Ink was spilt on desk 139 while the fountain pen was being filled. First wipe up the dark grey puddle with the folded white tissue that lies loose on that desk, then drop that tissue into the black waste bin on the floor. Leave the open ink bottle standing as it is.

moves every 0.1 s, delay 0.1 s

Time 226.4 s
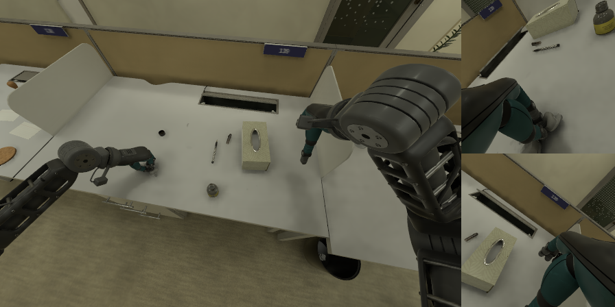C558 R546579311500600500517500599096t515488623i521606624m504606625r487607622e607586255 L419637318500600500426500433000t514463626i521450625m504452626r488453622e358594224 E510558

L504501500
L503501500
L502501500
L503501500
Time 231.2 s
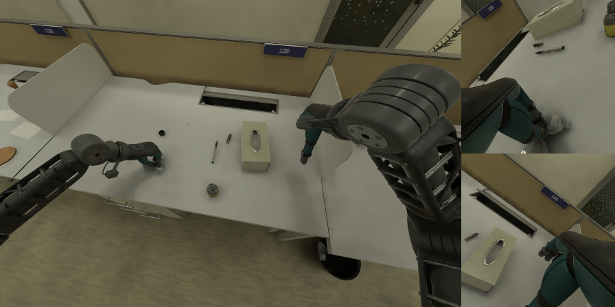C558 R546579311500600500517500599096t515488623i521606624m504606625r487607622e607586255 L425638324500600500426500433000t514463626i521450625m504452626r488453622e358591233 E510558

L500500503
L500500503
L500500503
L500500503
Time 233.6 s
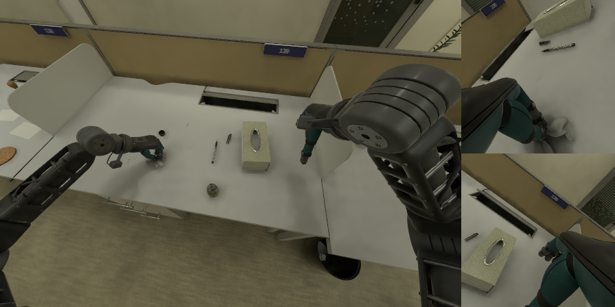C558 R546579311500600500517500599096t515488623i521606624m504606625r487607622e607586255 L425638331500600500426500433000t514463626i521450625m504452626r488453622e362597238 E510558

hold
hold
hold
hold
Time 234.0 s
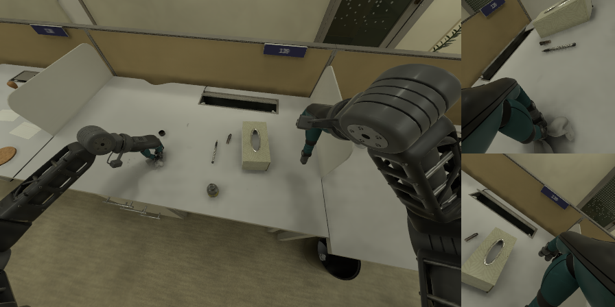C558 R546579311500600500517500599096t515488623i521606624m504606625r487607622e607586255 L425638331500600500426500433000t514463626i521450625m504452626r488453622e362597238 E510558

hold
hold
hold
hold
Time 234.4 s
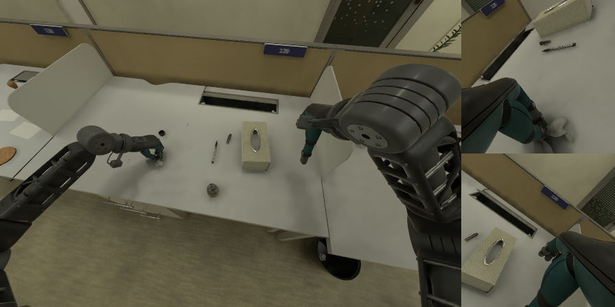C558 R546579311500600500517500599096t515488623i521606624m504606625r487607622e607586255 L425638331500600500426500433000t514463626i521450625m504452626r488453622e362597238 E510558

hold
hold
hold
hold
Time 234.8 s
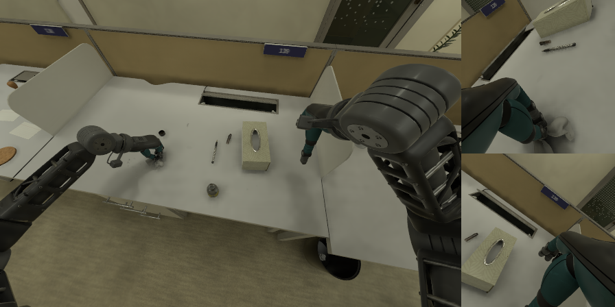C558 R546579311500600500517500599096t515488623i521606624m504606625r487607622e607586255 L425638331500600500426500433000t514463626i521450625m504452626r488453622e362597238 E510558

L500498500
L499495500
L499491501
L498489501
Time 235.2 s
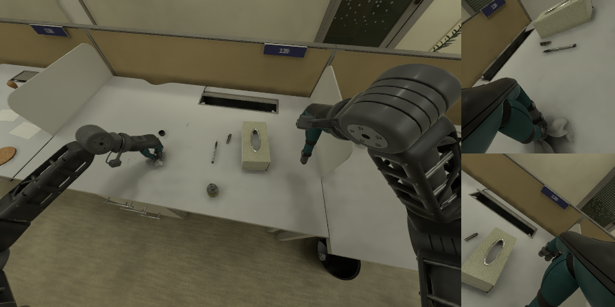C558 R546579311500600500517500599096t515488623i521606624m504606625r487607622e607586255 L424636331500600500426500433000t514463626i521450625m504452626r488453622e362596239 E510558

L498486501
L497485501
L493486501
L488489501
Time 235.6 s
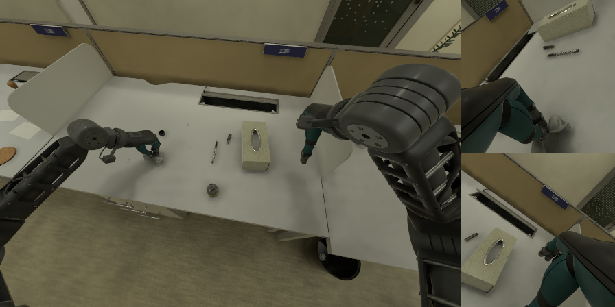C558 R546579311500600500517500599096t515488623i521606624m504606625r487607622e607586255 L423630332500600500426500433000t514463626i521450625m504452626r488453622e361594239 E510558

L485491501
L485491501
L485492500
L484495499
